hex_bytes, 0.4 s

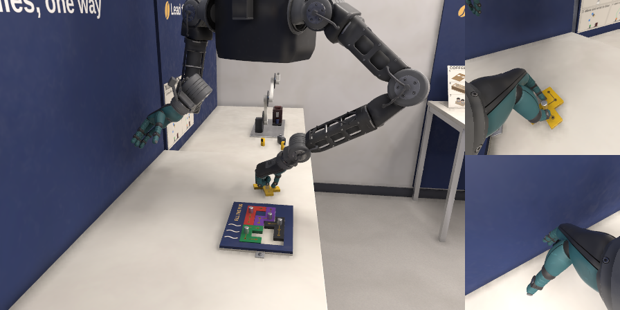R -269 352 1101, -40 67 -63, -69 24 69, 96, tips 15 -12 123, 21 106 124, 4 106 125, -13 107 122. L 121 563 1238, 6 92 39, 99 0 -15, 14, tips 14 -26 124, 15 -67 125, 7 -44 74, -10 -40 66. Base. Camera 589, 0 34 94, 100 1 0

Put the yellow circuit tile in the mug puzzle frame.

800800800800800800000800800800800800800800800800800800800800800800800800800F1F8017B0807805880804800800800800800800800800800
